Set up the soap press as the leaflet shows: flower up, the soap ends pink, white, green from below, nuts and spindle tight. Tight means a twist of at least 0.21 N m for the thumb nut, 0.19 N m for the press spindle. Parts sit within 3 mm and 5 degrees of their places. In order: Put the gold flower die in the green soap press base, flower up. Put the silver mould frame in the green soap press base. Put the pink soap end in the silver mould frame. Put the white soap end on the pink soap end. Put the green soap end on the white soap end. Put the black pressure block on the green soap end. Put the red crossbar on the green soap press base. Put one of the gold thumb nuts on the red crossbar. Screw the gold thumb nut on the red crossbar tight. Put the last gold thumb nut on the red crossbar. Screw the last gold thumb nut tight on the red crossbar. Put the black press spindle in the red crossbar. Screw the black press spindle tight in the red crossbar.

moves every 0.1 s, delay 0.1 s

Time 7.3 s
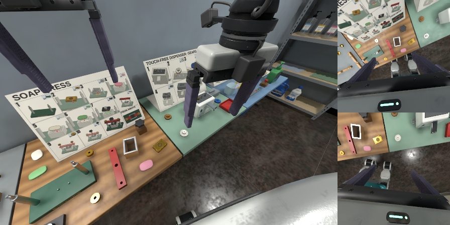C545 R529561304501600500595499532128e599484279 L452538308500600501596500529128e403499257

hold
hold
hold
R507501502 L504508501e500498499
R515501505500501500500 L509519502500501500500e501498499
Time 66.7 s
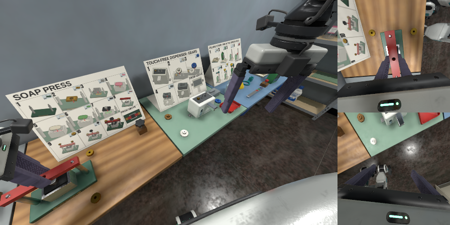C545 R560564315501600500600499504128e621503273 L407601275500600501561500421030e368531211

L500503500
L500498500
hold
hold
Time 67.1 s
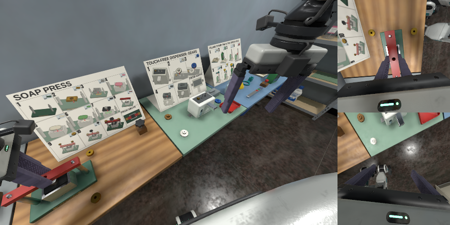C545 R560564315501600500600499504128e621503273 L407602275500600500561500421030e368531212

hold
hold
hold
L500500499500500500515
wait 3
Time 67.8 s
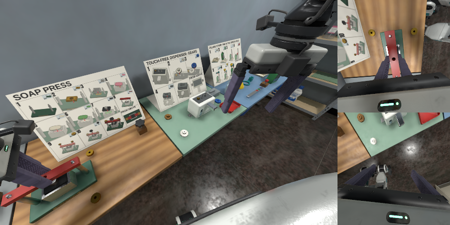C545 R560564315501600500600499504128e621503273 L406602275500600500561500421045e368531211

hold
hold
L500491500
L501483500
L507482497500497500500
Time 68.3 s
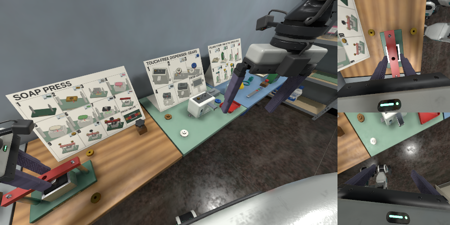C545 R560564315501600500600499504128e621503273 L407599275500600500561500421045e368530211

L515485493500492500504
L526492488500483500500
L535499483499474500500
L536508485500468499500
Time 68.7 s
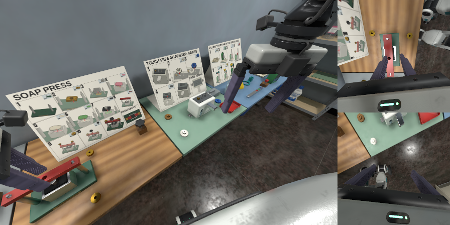C545 R560564315501600500600499504128e621503273 L416594271500600501575501434046e368528214

L534515489500464499497e504494518
L530523496500462499500e505495524
L526528501500462499500e506500527
L524532501500466499500
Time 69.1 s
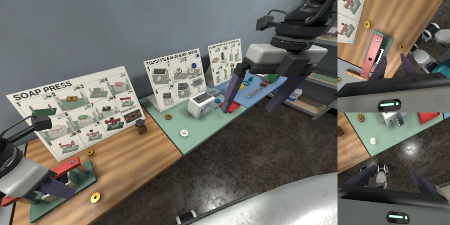C545 R560564315501600500600499504128e621503273 L430602268499600501599501483049e370527224

L523533499500472499500
L516528498500483499500
L507520499
L502510500
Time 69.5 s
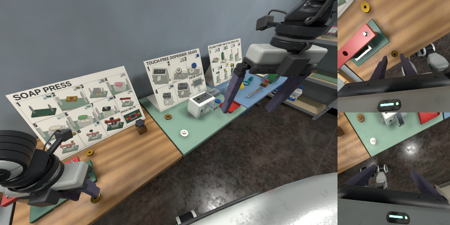C545 R560564315501600500600499504128e621503273 L438615269500600500599500517046e373531234

hold
L500500500
hold
L500501500
L500507500
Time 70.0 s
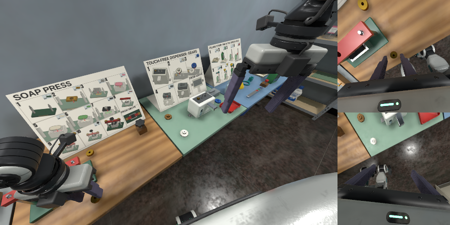C545 R560564315501600500600499504128e621503273 L439617269500600500599500517046e373531234

L500513500501499500500
L500514500
L500514499500500500500
L500513499
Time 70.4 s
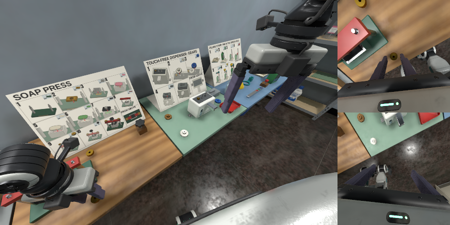C545 R560564315501600500600499504128e621503273 L439623269500600501598500518046e373534235

L501512499e501501504
L500507500e502501503
L500502501e501502501
L500501500
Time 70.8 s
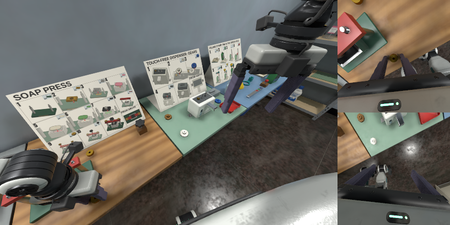C545 R560564315501600500600499504128e621503273 L439626268500600501598500518046e373535236

hold
L500500500500500500460
L500500500500500500460
L500500500500500500460
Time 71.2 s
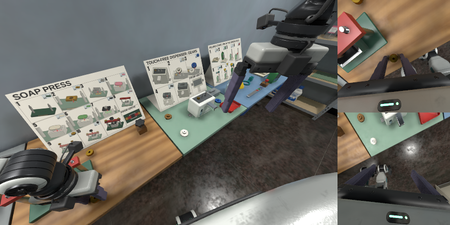C545 R560564315501600500600499504128e621503273 L439626268500600501598500518036e373535236

L500500500500500500464
hold
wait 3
L499491500
L497481501500498500500
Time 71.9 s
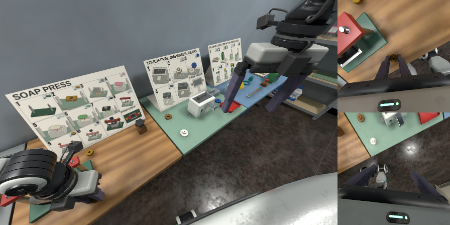C545 R560564315501600500600499504128e621503273 L439624268500600501598500518029e373534235

L490475503500489500500
L481473505500478500500
L476474502500470500500e493490473
L475476497500465500500
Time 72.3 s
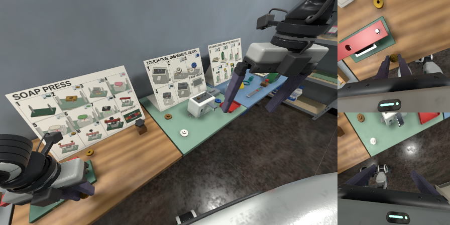C545 R560564315501600500600499504128e621503273 L431613270500600501589499546029e370531225

L477478493500463500500
L479480491499462500500
L481482491499462501500
L481483492499463501500
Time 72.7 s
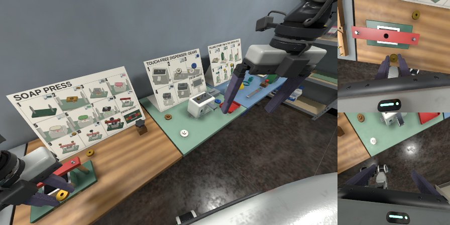C545 R560565315501600500600499504128e621504273 L421605267500600501549499587029e368531212

L482483492500463500500
L481484493500462500500
L478485494500462501500
L475486497500463500500
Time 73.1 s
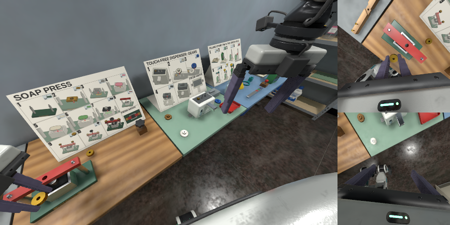C545 R560565315501600500600499504128e621504273 L411597264499600501493499600029e367533201

L470487501500463500500
L466488504499463500500
L466491505499467501500
L469495505500473501500
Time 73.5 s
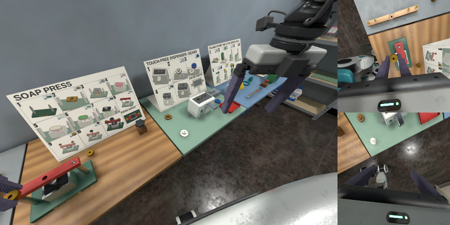C545 R560565315501600500600499504128e621504273 L396592265500600499442500581029e368535195

L478503504500485501500
L489509502500495501500
L496507501
L499503501
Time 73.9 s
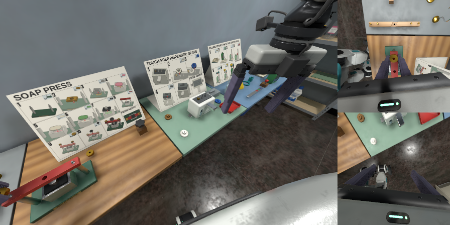C545 R560565315501600500600499504128e621504273 L390594266499600499431500572029e368536194

hold
L500500500
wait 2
L500500500
L500502500
L500504500
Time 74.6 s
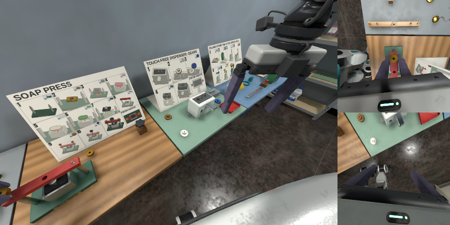C545 R560565315501600500600499504128e621504273 L390595266499600499431500572029e368536194

L500505499
L500505499
L500505500
L501504500
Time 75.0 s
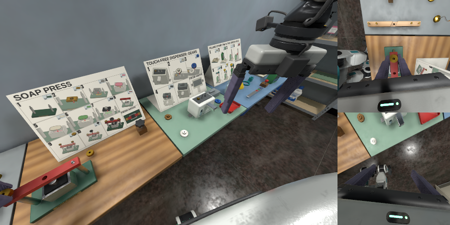C545 R560565315501600500600499504128e621504273 L390597266499600500431500572029e368537194

hold
L500500500
hold
hold
hold
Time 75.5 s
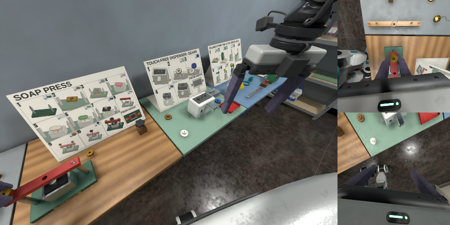C545 R560565315501600500600499504128e621504273 L390597266499600500431499572029e368537194

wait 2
L500500500500522499500
L500500500500545499500
L500500500500552500500
L500499500500552500500
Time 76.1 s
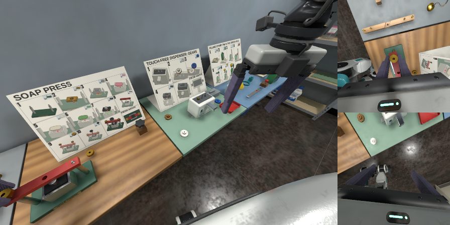C545 R560565315501600500600499504128e621504273 L391597266499600500468500595029e368537193

L500499500500553500500
L500499500500553500500
L501499500500553500500
L501499500500553500500
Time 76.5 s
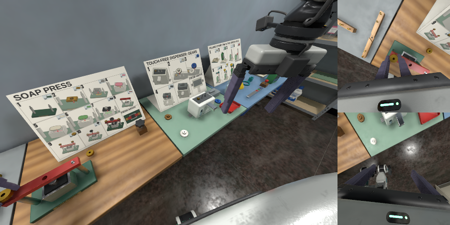C545 R560565315501600500600499504128e621504273 L392597266500600501546500589029e368538193

L500499500500553500500
L500499500500553500500
L501499501500553500500e501498501
L501499501500553500500
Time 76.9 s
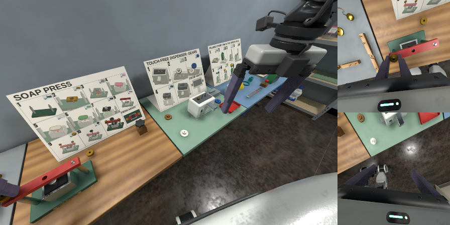C545 R560565315501600500600499504128e621504273 L393597265500600501596500528029e368538193

L501499501500553500500
L501499501500553500500
L501499501500553500500
L502499501501553499500
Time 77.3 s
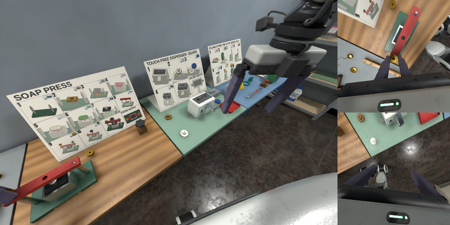C545 R560565315501600500600499504128e621504273 L392597264500600500586500450029e368538194

L502499501501553499500
L502499501500553500500e501497499
L502499501500553500500
L502499501500553499500
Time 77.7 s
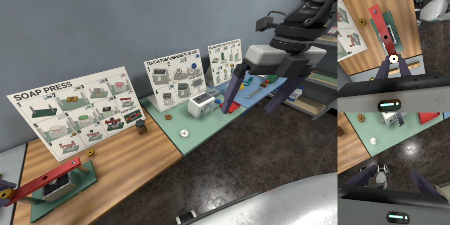C545 R560565315501600500600499504128e621504273 L391598263500600499523499403029e368538194

L502499501500553499500
L502499501500553499500
L502499500500553499500
L501499500500553499500
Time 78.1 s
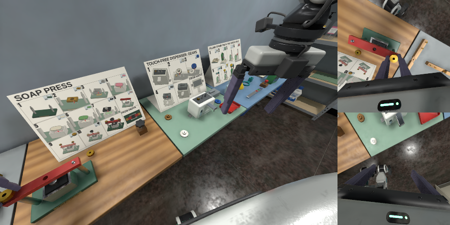C545 R560565315501600500600499504128e621504273 L390598263500600499446499416029e368538194

L501500500500553500500
L501500500500551500500
L501500500500541499500
L501500500500530499514
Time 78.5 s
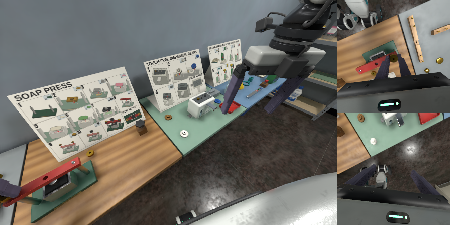C545 R560565315501600500600499504128e621504273 L389598264499600499402499478029e368538194

L501500500500516500510
L501499500500505500500
hold
hold
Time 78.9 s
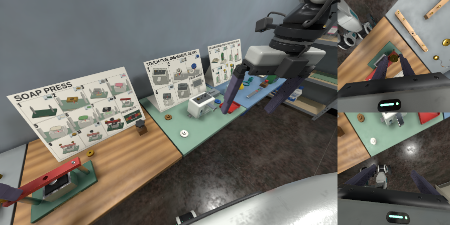C545 R560565315501600500600499504128e621504273 L389598265499600499400499499043e368538194

hold
hold
hold
L500500500500477500500
L500500500500455500500
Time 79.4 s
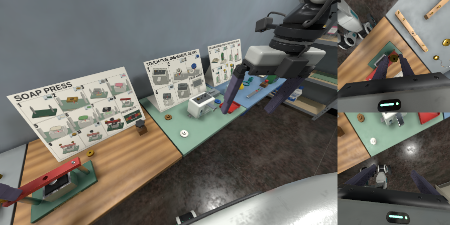C545 R560565315501600500600499504128e621504273 L389598265500600499400500494039e368538194

L500500500500448500500
L500500500500447500500
L500501500500446500500
L500500500500446500500
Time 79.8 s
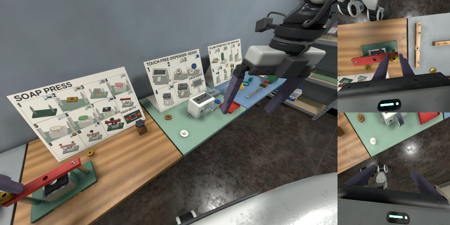C545 R560565315501600500600499504128e621504273 L390598263500600499435500424039e368539194

L500500500500447500500
L500500500500447500500
L500500500500447500500
L500500500500447500500
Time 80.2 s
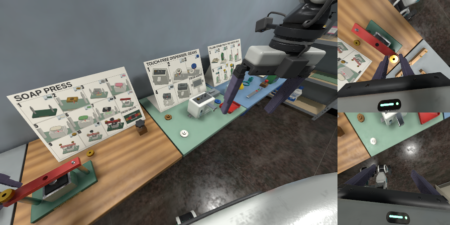C545 R560565315501600500600499504128e621504273 L391598263501600500511500401039e368539194

L500500500500447500500
L500500500500447500500
L500500500500447500500e500497500
L500500500500447500500
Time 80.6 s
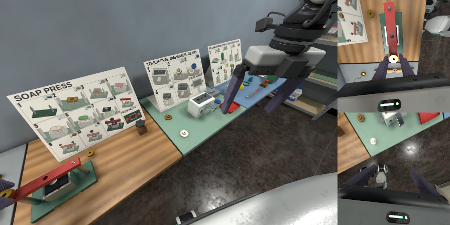C545 R560565315501600500600499504128e621504273 L392598263501600501580500440039e368539193

L500500500500447500500
L500500500500447500500
L500500500500447500500
L500500500500447499500
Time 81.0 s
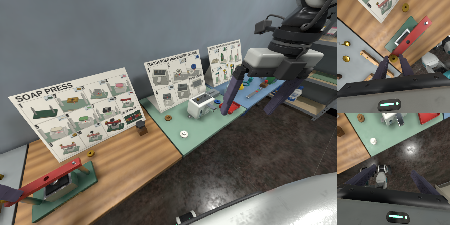C545 R560566315501600500600499504128e621504273 L393599265500600501599500517039e368540193

L500500500500447499500
L500500500500447500500
L500500500500447500500
L500500500500447500500
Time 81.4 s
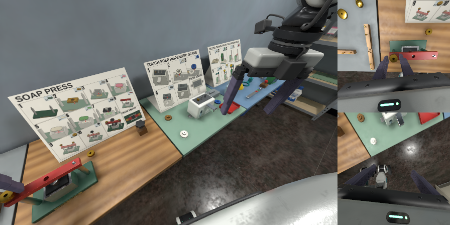C545 R560566315501600500600499504128e621504273 L392599266499600501556500583039e368540193

L500500500500446500500
L500500501500448500500
L500500500500458500500
L500500500500471500500
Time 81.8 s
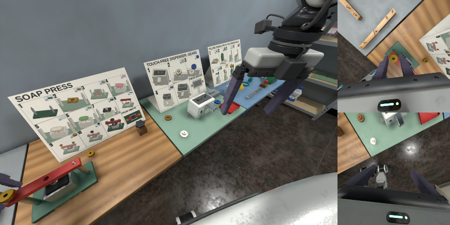C545 R560566315501600500600499504128e621504273 L391599267499600500481500598039e368540194

L500500500500485500500
L500500500500495500500
hold
L500500500500500500462
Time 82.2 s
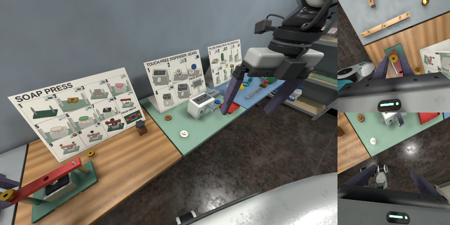C545 R560566315501600500600499504128e621504273 L390599266499600500461500592039e368540194

hold
hold
hold
hold
hold
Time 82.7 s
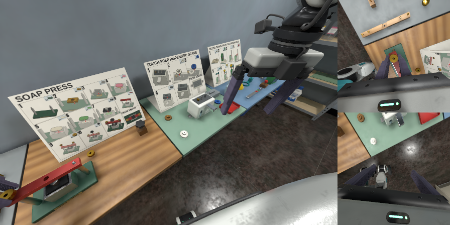C545 R560566315501600500600499504128e621504273 L390599266499600499461500592029e368540194

L500500500501504500500
Re499500500 L500500500501523500500e500496498
L500500500500543500500
L500500500500552500500
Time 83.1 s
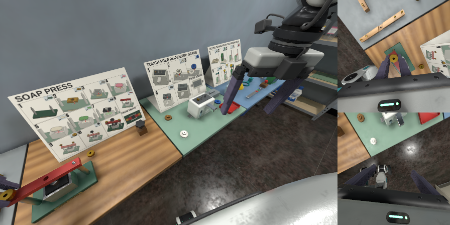C545 R560566315501600500600499504128e621504273 L391598266499600500494500600029e368539193

L500500500500553500500
L500500501500553500500
L500500501500553500500
L500500501500553500500
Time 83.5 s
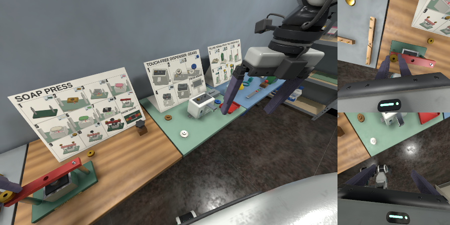C545 R560566316501600500600499504128e621504273 L392598266499600501569500573029e368539193

L500500501500553500500
L500500501500554500500
L500500501500554500500
L501500501500553500500
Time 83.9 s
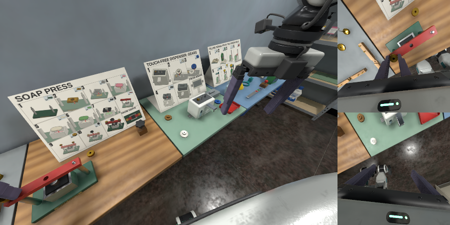C545 R560566315501600500600499504128e621504273 L393599264500600501600500500029e368540193

L501500501500553500500
L501500501500554500500
L501500501500554500500
Re499500500 L501500501500553500500e500497501
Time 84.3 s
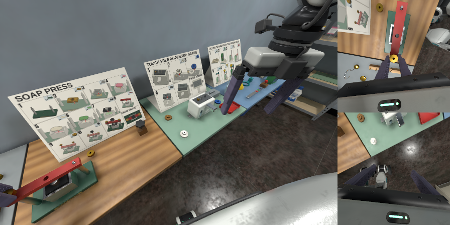C545 R560566315501600500600499504128e621504273 L392599263500600500568500427029e368540194

L502500501500553500500
L502499501500553500500
L502499501500554499500
L502500500500554499500
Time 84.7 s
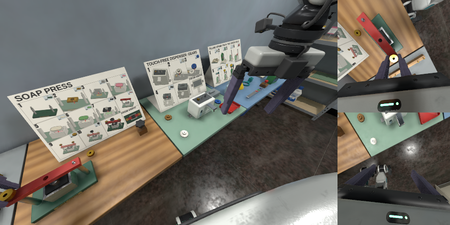C545 R560565315501600500600499504128e621504273 L391598263500600500494500400029e368539194

L502500500500553500500
L502500500500553500500
L502500500500554499500
L502500500499554500500
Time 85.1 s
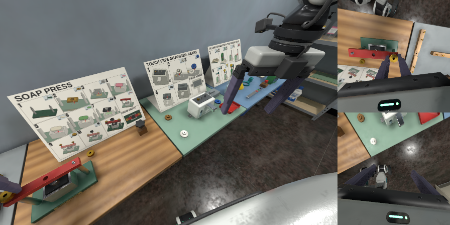C545 R560565315501600500600499504128e621504273 L389598264500600500423500436029e368539194

L501500500499551500500
L501500500500542499500
L501500500500530500514
L501500500500516500509
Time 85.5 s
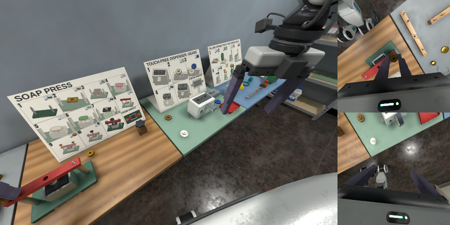C545 R560565315501600500600499504128e621504273 L389598265499600499400499494029e368540194

hold
hold
hold
hold
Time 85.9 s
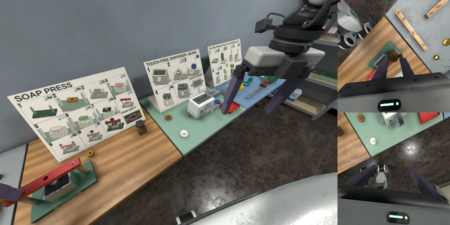C545 R560566315501600500600499504128e621504273 L389598265500600499400500498038e368540194

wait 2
L500500500500478500500
L500500499500455500500
L500500500500447500500
L500500500500447500500
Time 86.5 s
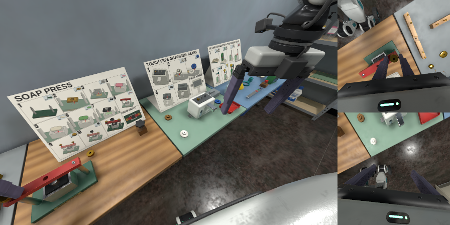C545 R560566315501600500600499504128e621504273 L389598264500600499410500456038e368540194

L500500500500447500500
L500500500500447500500
L500500500500447500500
L500500500500447500500
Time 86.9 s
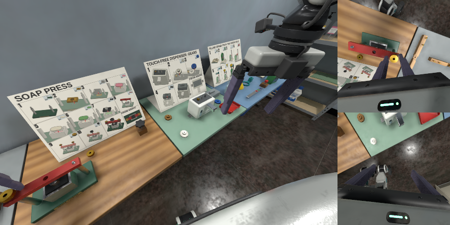C545 R560566315501600500600499504128e621504273 L390598263500600500470500405038e368540194

L500500500500446500500
L500500500500446500500
L500500500500447500500
L501500500500447500500
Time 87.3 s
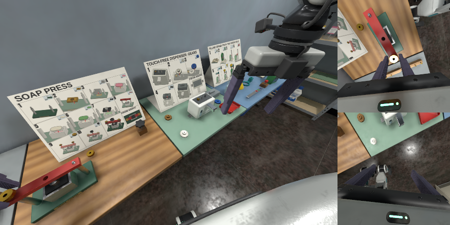C545 R560566315501600500600499504128e621504273 L392598263501600500549500413038e368540194

L500500500500447500500
L500500500500447500500
Re500500500 L500500500500447500500e500496499
L500500500500447500500
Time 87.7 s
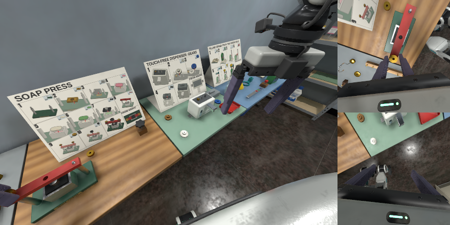C545 R560566315501600500600499504128e621504273 L393598264500600501597500476038e368540194

L500499501500447500500
L500500500500447499500
L500501500500447500500
L500501500500447500500
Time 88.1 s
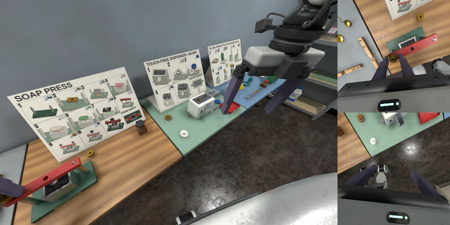C545 R560566315501600500600499504128e621504273 L393598265500600501584500554038e368540194

L500500500500447500500
L500500500500446500500
L500500500500447500500
L500500500500449500500
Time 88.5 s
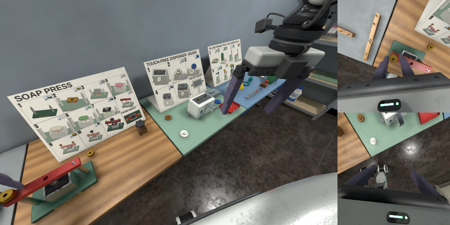C545 R560566315501600500600499504128e621504273 L392599266499600500518500598038e368540194

L500500500500458500500
L500500500501470500500
L500500500501484500500
hold
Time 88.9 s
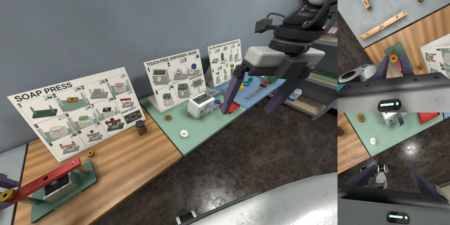C545 R560566315501600500600499504128e621504273 L391598266499600500463499593038e368540193

hold
L500500500500501500462
hold
hold
